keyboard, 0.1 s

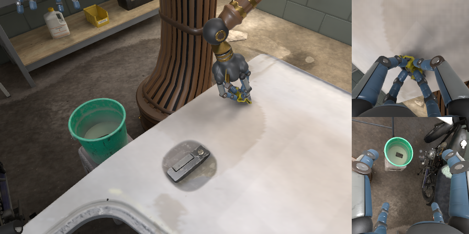R -504 446 975, 3 88 -48, -100 3 -2, 195, tips 0 -110 179, 109 0 179, 0 109 179, -109 0 179. L 216 702 744, 38 92 -2, -74 29 -60, 28, tips 0 24 179, 24 0 179, 0 -24 179, -24 0 179. Camera 1599, -3 75 66, 100 4 0

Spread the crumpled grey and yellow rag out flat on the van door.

L> f1
